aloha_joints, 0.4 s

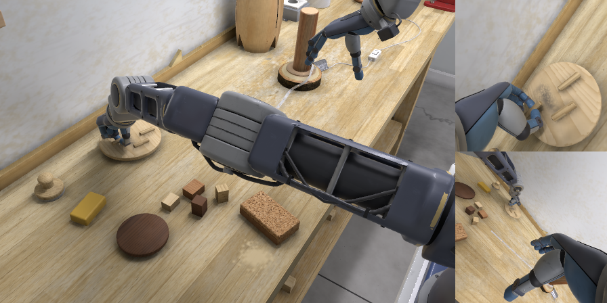R joints -21 -5 -29 142 22 6 -29, 558 -162 269, 0 0 -100, 100 0 0, 81, tips 13 -10 103, 18 89 104, 3 90 105, -11 90 102. L joints 7 86 45 37 116 -34 -157, 964 45 26, 0 0 -100, -99 12 0, 1, tips 15 -29 90, 16 -46 92, 6 -38 52, -8 -36 47. Torso joints 626. Camera 336 538 667, 41 -63 -66, -83 -56 2
[0.115, 1.493, 0.791, 0.639, 2.022, -0.593, -2.735, 0.01, 0.015, -0.029, 0.090, 0.016, -0.046, 0.092, 0.006, -0.038, 0.052, -0.008, -0.036, 0.047, -0.374, -0.087, -0.504, 2.472, 0.376, 0.113, -0.501, 1.00, 0.013, -0.010, 0.103, 0.018, 0.089, 0.104, 0.003, 0.090, 0.105, -0.011, 0.090, 0.102, 0.626]

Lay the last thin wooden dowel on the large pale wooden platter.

[0.115, 1.498, 0.788, 0.639, 2.017, -0.585, -2.729, 0.00, 0.016, -0.034, 0.088, 0.016, -0.041, 0.089, 0.006, -0.037, 0.053, -0.008, -0.035, 0.048, -0.374, -0.086, -0.503, 2.472, 0.376, 0.113, -0.500, 1.00, 0.013, -0.010, 0.103, 0.018, 0.089, 0.104, 0.003, 0.090, 0.105, -0.011, 0.090, 0.102, 0.626]
